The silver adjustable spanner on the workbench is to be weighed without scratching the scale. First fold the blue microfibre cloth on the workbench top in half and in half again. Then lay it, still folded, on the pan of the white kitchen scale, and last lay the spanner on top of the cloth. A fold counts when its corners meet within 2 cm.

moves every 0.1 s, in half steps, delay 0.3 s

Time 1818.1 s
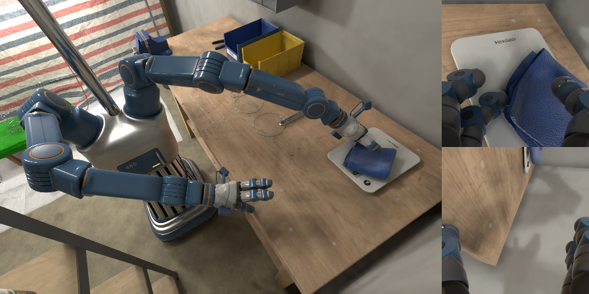C553 R504638306595532496532405499114t500429616i515571617m485570617e380595318 L594644354577559478503462408056t500550616i515460618m485481618e480590387

L498492495
L498494495
L497496494
L497498494
hold
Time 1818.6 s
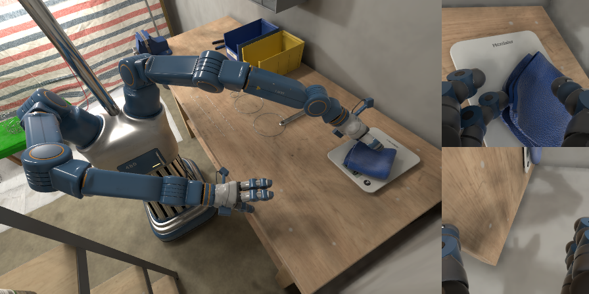C553 R504638306595532496532405499114t500429616i515571617m485570617e380595318 L594642353577560477503461408056t500550616i515460618m485481618e480590386

hold
hold
hold
L499500502496500500500
L500500504488500501500
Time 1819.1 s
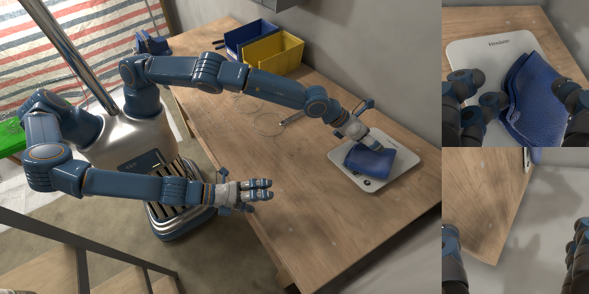C553 R504638306595532496532405499114t500429616i515571617m485570617e380595318 L593641352577560478503461408056t500550616i515460618m485481618e480590386

L501498507480500499500
L498498508474500498500
L498498508473500499500
L499500506473500499500
L499502506473500499500
